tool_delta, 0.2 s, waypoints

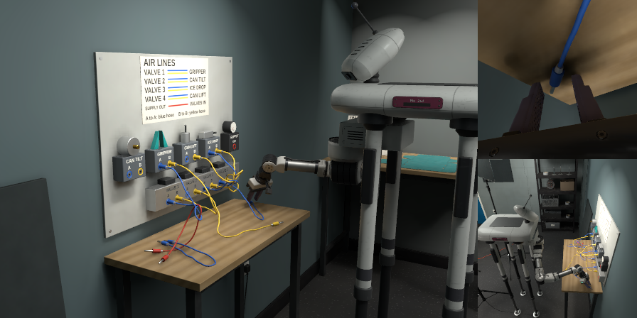R 65 601 2129, -32 84 43, -80 0 -60, 36. Base. Camera 1491, 0 19 98, 100 0 0

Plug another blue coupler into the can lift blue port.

R508500514500500500500 B500500500
